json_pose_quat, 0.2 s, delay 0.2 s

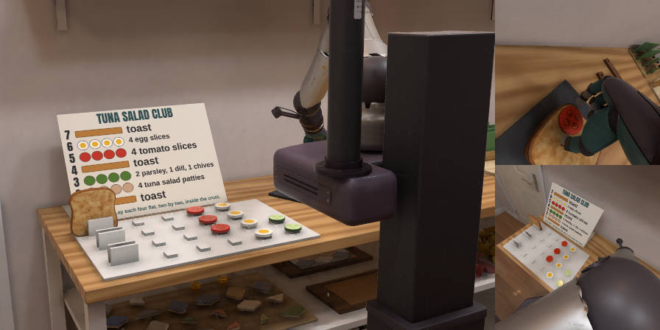R 693 -280 73, 0 0 -100, 62 -78 0, 36, tips 15 11 124, 15 81 125, 6 44 66, -10 41 58, -22 41 53. Base. Camera -831 708 529, 87 -44 -24, -45 -89 -1
{"arm": {"position": [0.693, -0.280, 0.073], "rotation": [0.001, -0.944, -0.331, 0.000], "gripper": 0.036, "thumb": [0.015, 0.011, 0.124], "index": [0.015, 0.081, 0.125], "middle": [0.006, 0.044, 0.066], "ring": [-0.010, 0.041, 0.058], "little": [-0.022, 0.041, 0.053]}, "base": [0.000, 0.000, 0.000]}

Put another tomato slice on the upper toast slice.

{"arm": {"position": [0.693, -0.278, 0.086], "gripper": 0.042, "thumb": [0.015, 0.008, 0.124], "index": [0.015, 0.085, 0.125], "middle": [0.006, 0.044, 0.073], "ring": [-0.010, 0.042, 0.063], "little": [-0.021, 0.038, 0.058]}}
